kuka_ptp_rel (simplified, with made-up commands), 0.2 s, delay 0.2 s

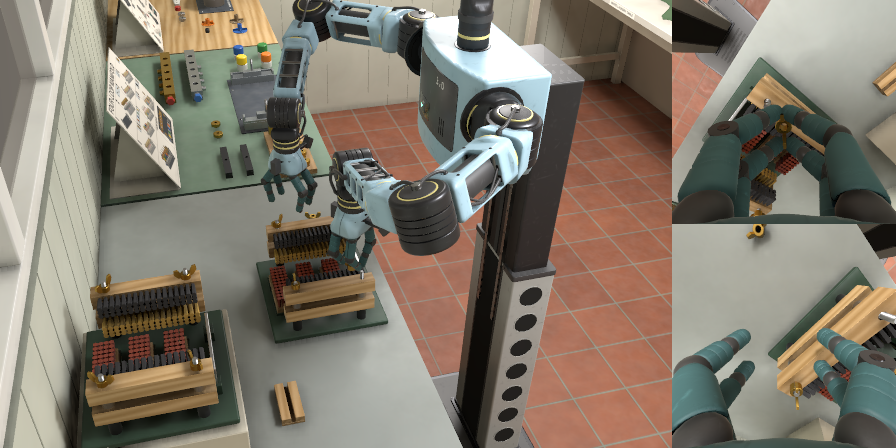R joints 92 50 -114 118 -99 69 117, 396 -171 159, -1 2 -100, -67 74 1, 63, tips 19 -39 131, 19 39 131, -19 40 131, -19 -40 131. L joints 91 44 -110 132 76 -76 -51, 323 116 182, 1 1 -100, 77 63 1, 0, tips 19 5 131, 19 -9 131, -19 -6 130, -19 8 130. Torso joints 865. Base. Camera 622 1228 1115, -19 -79 -59, -97 24 -1

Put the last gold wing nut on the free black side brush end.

R: PTP_REL {A1 -4.80, A2 6.84, A3 -1.94, A4 0.16, A5 -6.35, A6 -3.79, A7 13.00}
R: GRIP(63.5)
L: PTP_REL {A1 -0.04, A2 -0.15, A3 0.03, A4 -0.15, A5 0.04, A6 -0.02, A7 -0.01}
